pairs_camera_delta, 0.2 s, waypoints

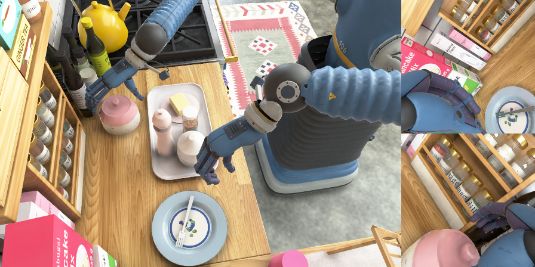R -256 -90 944, -21 64 74, -82 30 -49, 116, tips 15 -35 134, 23 120 135, 6 122 135, -10 123 131. L 47 79 664, -4 70 71, 95 -21 25, 29, tips 15 -19 144, 23 -63 142, 6 -64 142, -10 -65 137. Camera 1730, 1 -55 -83

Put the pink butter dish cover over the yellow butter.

R: position x=+1 y=+9 z=+12 rotation rx=+0.1 ry=-1.3 rz=-2.1 thumb thumb_x=-1 thumb_y=+17 thumb_z=+7 index index_x=-1 index_y=-9 index_z=+3 middle middle_x=+0 middle_y=-6 middle_z=+1 ring ring_x=+0 ring_y=+0 ring_z=+0 | L: position x=+0 y=+0 z=+0 thumb thumb_x=+0 thumb_y=+0 thumb_z=+0 index index_x=+0 index_y=+0 index_z=+0 middle middle_x=+0 middle_y=+0 middle_z=+0 ring ring_x=+0 ring_y=+0 ring_z=+0
